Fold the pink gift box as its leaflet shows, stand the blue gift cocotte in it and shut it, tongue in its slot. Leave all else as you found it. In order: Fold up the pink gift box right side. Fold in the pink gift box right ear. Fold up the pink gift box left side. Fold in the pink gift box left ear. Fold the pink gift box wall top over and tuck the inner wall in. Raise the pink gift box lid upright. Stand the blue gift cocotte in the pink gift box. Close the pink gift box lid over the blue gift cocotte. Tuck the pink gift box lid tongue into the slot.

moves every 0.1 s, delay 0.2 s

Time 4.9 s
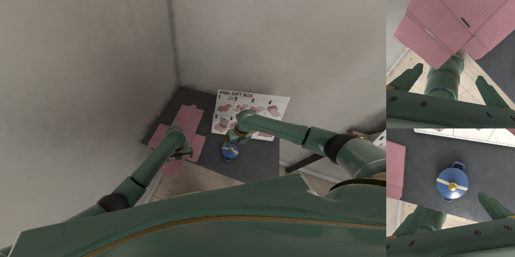C556 R557663331499600500598501518110e607584286 L482665312499600499598501517110e443611251

hold
hold
hold
hold
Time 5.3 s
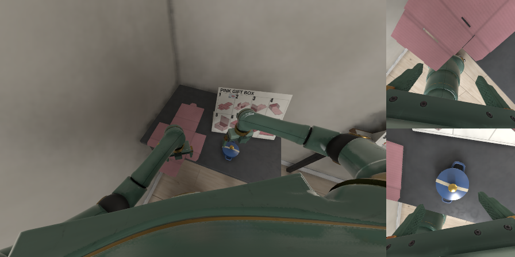C556 R557662331499600500598501518110e607584286 L482664312499600499598501517110e443611251

hold
R500499500e502503501 L500499499e501507499
Re504506502 Le503513499
Re505508502 Le504516499
Re505509502 Le505517499
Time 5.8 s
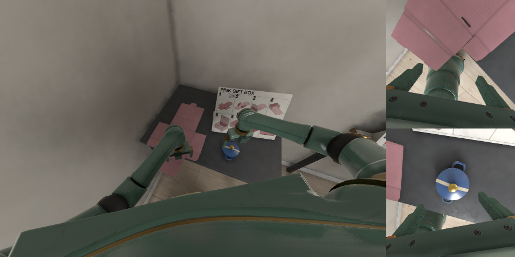C556 R557660331499600500598501518110e608582286 L482662312499600499598501518110e443610251

Re505509502 Le506517499
Re504509502 L500500500e507516500
R500500499e503507502 Le506512500
R500501499e502504501 L500501500
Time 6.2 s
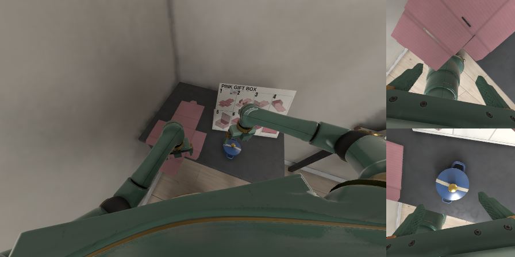C556 R557653330499600500598501518110e610579286 L482655311499600500598501517110e445611250

hold
hold
R489500492500504504491 L495499512502504500493
R479499484500508508481 L490498525505508500486
